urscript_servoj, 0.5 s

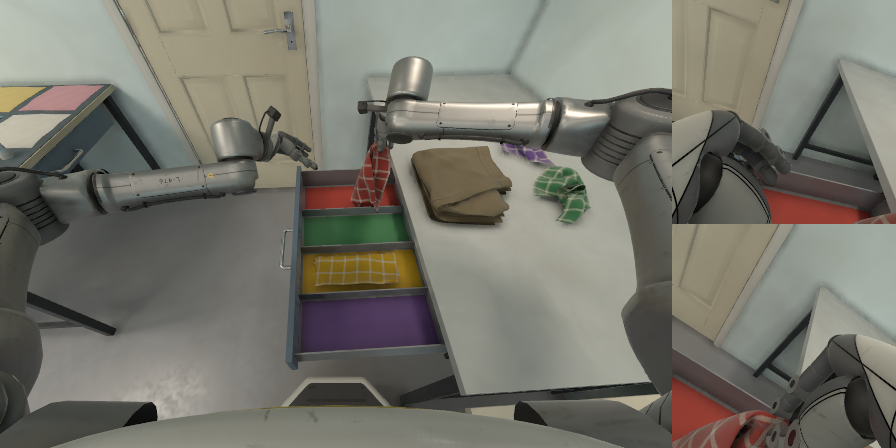R joints 79 49 -79 103 51 -71 79, 736 -127 959, -1 -1 -100, 100 -1 -1, 0, tips 17 44 134, 25 57 136, 6 54 137, -12 51 131. L joints 60 55 -71 113 32 -46 131, 701 72 948, 14 -76 -63, -92 -34 20, 70, tips 12 -8 134, 25 -94 136, 6 -94 136, -11 -94 131. Torso joints 684. Base. Head 0 52. Camera 132 0 1375, 62 0 -79, 0 -100 0
servoj([1.3744, 0.8561, -1.3774, 1.7900, 0.8914, -1.2412, 1.3753]) # right
rq_move(255) # right
set_thumb([0.017, 0.044, 0.134]) # right
set_index([0.025, 0.057, 0.136]) # right
set_middle([0.006, 0.054, 0.137]) # right
set_ring([-0.012, 0.051, 0.131]) # right
servoj([1.0399, 0.9594, -1.2325, 1.9713, 0.5555, -0.8107, 2.2918]) # left
rq_move(84) # left
set_thumb([0.012, -0.008, 0.134]) # left
set_index([0.025, -0.094, 0.136]) # left
set_middle([0.006, -0.094, 0.136]) # left
set_ring([-0.011, -0.094, 0.131]) # left
set_torso([0.684])
set_base([0.000, 0.000, 0.0000])
set_head([-0.0017, 0.9002])

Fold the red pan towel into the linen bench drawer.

servoj([1.4948, 0.7964, -1.3909, 1.7419, 1.0150, -1.4175, 1.3838]) # right
set_thumb([0.019, 0.065, 0.126]) # right
set_index([0.022, 0.041, 0.130]) # right
set_middle([0.006, 0.044, 0.132]) # right
set_ring([-0.012, 0.052, 0.131]) # right
servoj([1.0430, 0.9611, -1.2396, 1.9706, 0.5523, -0.8060, 2.2978]) # left
rq_move(83) # left
set_base([0.000, 0.000, 0.0001])
